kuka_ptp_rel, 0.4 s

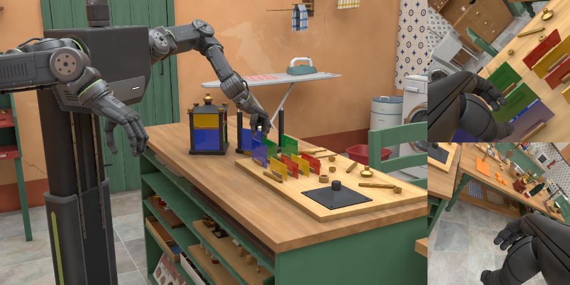R joints 112 96 -107 128 -97 59 -166, 416 -343 301, 0 0 -100, 94 34 0, 40, tips 13 13 104, 18 66 105, 3 66 106, -10 66 102, -23 68 92. L joints 33 99 -71 129 28 -63 110, 345 462 139, 0 0 -100, -63 -77 0, 24, tips 12 -21 105, 20 -58 105, 5 -58 105, -9 -33 55, -18 -33 50. Torso joints 861. Base. Camera 1060 -1078 572, -49 83 -26, 86 50 -3

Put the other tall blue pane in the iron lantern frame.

R: GRIP(40.4)
L: PTP_REL {A1 -1.75, A2 -3.04, A3 -2.02, A4 -2.64, A5 -3.91, A6 0.52, A7 2.95}
L: GRIP(18.3)
L: SET_thumb({thumb_x -0.1, thumb_y -4.8, thumb_z -1.0})
L: SET_index({index_x 0.0, index_y 3.1, index_z 0.0})
L: SET_middle({middle_x 0.0, middle_y 3.0, middle_z 0.0})
